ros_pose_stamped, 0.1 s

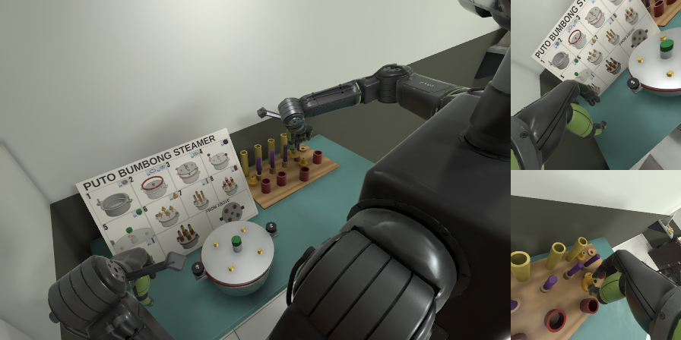R 532 -253 939, 0 0 -100, 41 -91 0, 4, tips 15 34 123, 16 61 124, 7 45 63, -10 42 56, -22 41 51. L 369 369 973, 0 0 -100, -93 35 0, 41, tips 15 -19 124, 23 -75 125, 6 -75 125, -10 -40 66, -22 -39 60. Base. Camera 11 356 1470, 61 -49 -62, -66 -75 -6
right_pose: {position: {x: 0.5321, y: -0.2527, z: 0.9388}, orientation: {x: 0.977, y: 0.212, z: 0.002, w: 0.000}}
right_gripper: {position: 0.0044}
right_thumb: {thumb_x: 0.0151, thumb_y: 0.0335, thumb_z: 0.1233}
right_index: {index_x: 0.0160, index_y: 0.0613, index_z: 0.1241}
right_middle: {middle_x: 0.0066, middle_y: 0.0446, middle_z: 0.0634}
right_ring: {ring_x: -0.0104, ring_y: 0.0421, ring_z: 0.0562}
right_little: {little_x: -0.0216, little_y: 0.0413, little_z: 0.0511}
left_pose: {position: {x: 0.3690, y: 0.3685, z: 0.9727}, orientation: {x: -0.568, y: 0.823, z: 0.000, w: 0.002}}
left_gripper: {position: 0.0406}
left_thumb: {thumb_x: 0.0151, thumb_y: -0.0193, thumb_z: 0.1240}
left_index: {index_x: 0.0234, index_y: -0.0747, index_z: 0.1253}
left_middle: {middle_x: 0.0065, middle_y: -0.0750, middle_z: 0.1250}
left_ring: {ring_x: -0.0097, ring_y: -0.0401, ring_z: 0.0664}
left_little: {little_x: -0.0216, little_y: -0.0393, little_z: 0.0600}
base: {forward: 0.0000, left: 0.0000, turn_left: 0.000}

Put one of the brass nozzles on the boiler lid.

right_pose: {position: {x: 0.5267, y: -0.2419, z: 0.9657}, orientation: {x: 0.974, y: 0.225, z: 0.001, w: 0.000}}
right_gripper: {position: 0.0000}
right_thumb: {thumb_x: 0.0157, thumb_y: 0.0408, thumb_z: 0.1213}
right_index: {index_x: 0.0169, index_y: 0.0543, index_z: 0.1221}
right_middle: {middle_x: 0.0066, middle_y: 0.0447, middle_z: 0.0633}
right_ring: {ring_x: -0.0106, ring_y: 0.0423, ring_z: 0.0560}
right_little: {little_x: -0.0211, little_y: 0.0413, little_z: 0.0509}
left_pose: {position: {x: 0.3689, y: 0.3683, z: 0.9719}, orientation: {x: -0.568, y: 0.823, z: 0.001, w: 0.001}}
left_gripper: {position: 0.0408}
left_thumb: {thumb_x: 0.0152, thumb_y: -0.0191, thumb_z: 0.1241}
left_index: {index_x: 0.0234, index_y: -0.0739, index_z: 0.1248}
left_middle: {middle_x: 0.0060, middle_y: -0.0750, middle_z: 0.1251}
left_ring: {ring_x: -0.0097, ring_y: -0.0405, ring_z: 0.0661}
left_little: {little_x: -0.0214, little_y: -0.0389, little_z: 0.0597}
base: {forward: 0.0000, left: -0.0001, turn_left: 0.000}
